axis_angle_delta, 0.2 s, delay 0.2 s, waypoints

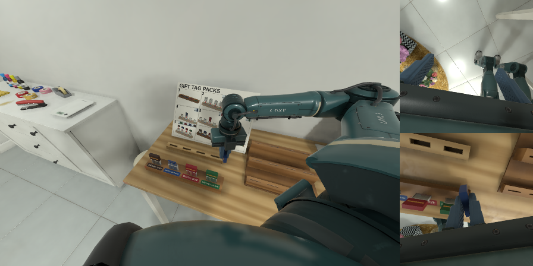R 345 -275 136, 0 0 -100, -39 -92 0, 11. L 352 378 213, 0 0 -100, 0 -100 0, 110. Base. Head -28 42. Camera 103 -39 541, 65 -35 -67, -47 -88 0

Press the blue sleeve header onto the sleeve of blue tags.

right position: 1.8 4.8 0.0; rotation: 0.01 0.00 1.00 18.0; gripper: 0.0
left position: 0.0 0.0 0.0
base: 0.0 0.0 0.0
head: 0.7 0.1
